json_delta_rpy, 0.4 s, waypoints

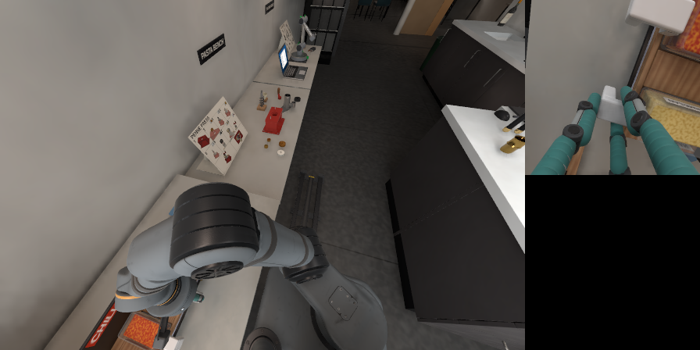R -12 406 113, -1 0 -100, -86 50 1, 32. Base. Camera 12 187 780, 59 18 -79, 29 -96 0

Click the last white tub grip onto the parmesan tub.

{"arm": {"position": {"x": 0.0, "y": 0.4, "z": 4.0}, "rotation": {"roll": -1.4, "pitch": 0.2, "yaw": 0.0}, "grip": 0.18}, "base": {"forward": -0.2, "left": 0.0, "turn_left": 0.0}}
